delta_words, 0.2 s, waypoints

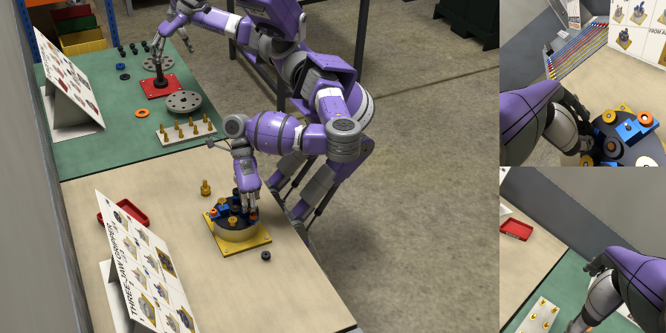R -267 880 1647, 0 100 0, -90 0 -43, 96, tips 15 -12 123, 21 106 124, 4 106 125, -13 107 122. L -38 1090 1152, 0 100 0, -30 0 96, 22, tips 14 -28 124, 23 -66 125, 4 -64 125, -11 -43 56. Base. Camera 1211, -1 64 77, 100 2 0

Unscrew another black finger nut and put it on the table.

R right 0 L up 2 cw 28 open 4t500503500i500497500m500497500r500500501 B500500500
